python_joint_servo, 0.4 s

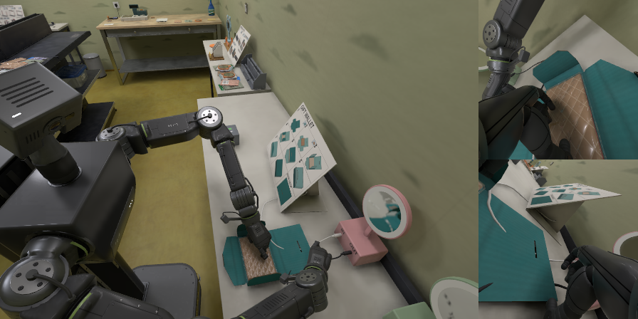R joints 70 22 -81 49 122 -34 -71, 699 -73 18, 32 21 -92, 38 86 33, 32, tips 11 8 92, 13 70 92, 5 37 63, -8 34 55, -18 33 50. L joints 94 24 -119 97 70 -26 29, 509 -21 10, 2 -2 -100, -52 86 -3, 32, tips 11 -8 91, 13 -70 91, 5 -36 63, -8 -34 55, -18 -33 50. Torso joints 696. Base. Camera 428 -382 759, 5 74 -67, 100 -6 0
right.servo_j([1.216, 0.390, -1.412, 0.851, 2.122, -0.585, -1.239])
right.gripper.move(0.032)
right.move_thumb(0.011, 0.008, 0.092)
right.move_index(0.013, 0.070, 0.092)
right.move_middle(0.005, 0.037, 0.063)
right.move_ring(-0.008, 0.034, 0.055)
right.move_little(-0.018, 0.033, 0.050)
left.servo_j([1.632, 0.418, -2.072, 1.701, 1.216, -0.456, 0.505])
left.gripper.move(0.032)
left.move_thumb(0.011, -0.008, 0.091)
left.move_index(0.013, -0.070, 0.091)
left.move_middle(0.005, -0.036, 0.063)
left.move_ring(-0.008, -0.034, 0.055)
left.move_little(-0.018, -0.033, 0.050)
torso.move(0.696)
base.move(0.000, 0.000, 0.000)

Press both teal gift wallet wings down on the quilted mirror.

right.servo_j([1.152, 0.519, -1.272, 1.054, 2.261, -0.552, -1.377])
right.gripper.move(0.031)
right.move_thumb(0.015, 0.009, 0.091)
right.move_index(0.012, 0.070, 0.092)
left.servo_j([1.615, 0.423, -2.075, 1.692, 1.202, -0.437, 0.503])
left.gripper.move(0.033)
left.move_thumb(0.010, -0.007, 0.092)
left.move_index(0.012, -0.070, 0.092)
left.move_little(-0.018, -0.034, 0.049)
